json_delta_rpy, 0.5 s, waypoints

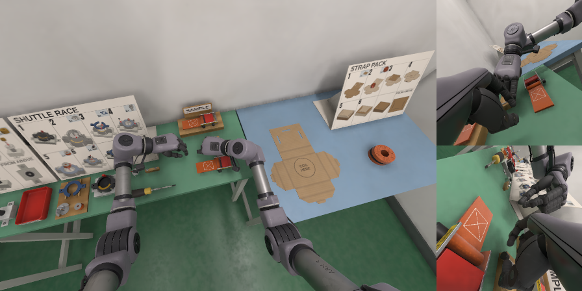R 572 -34 27, 52 6 -85, 14 98 15, 14, tips 15 26 108, 23 66 109, 5 43 74, -11 40 66, -27 38 59. L 545 80 75, -3 -40 -92, -17 91 -39, 3, tips 15 -33 125, 22 -60 125, 5 -43 74, -11 -40 66, -27 -38 59. Base. Head -11 63. Camera 222 -12 741, 45 -9 -89, -19 -98 0

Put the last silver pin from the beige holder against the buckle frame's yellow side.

{"right": {"position": {"x": 6.8, "y": 0.1, "z": -13.8}, "rotation": {"roll": 0.4, "pitch": -0.2, "yaw": -0.4}, "thumb": {"thumb_x": 0.4, "thumb_y": -0.4, "thumb_z": 0.0}, "index": {"index_x": 0.1, "index_y": 0.5, "index_z": 0.7}, "middle": {"middle_x": 0.0, "middle_y": 0.0, "middle_z": 0.1}, "ring": {"ring_x": -0.1, "ring_y": 0.0, "ring_z": 0.1}, "little": {"little_x": -0.2, "little_y": -0.2, "little_z": -0.5}}, "left": {"position": {"x": 0.1, "y": 0.0, "z": 0.0}, "thumb": {"thumb_x": 0.0, "thumb_y": 0.1, "thumb_z": -0.8}, "index": {"index_x": -0.3, "index_y": 0.6, "index_z": -0.1}, "middle": {"middle_x": 0.0, "middle_y": 0.0, "middle_z": 0.1}, "ring": {"ring_x": 0.0, "ring_y": 0.0, "ring_z": 0.1}, "little": {"little_x": 0.0, "little_y": -0.1, "little_z": -0.3}}}
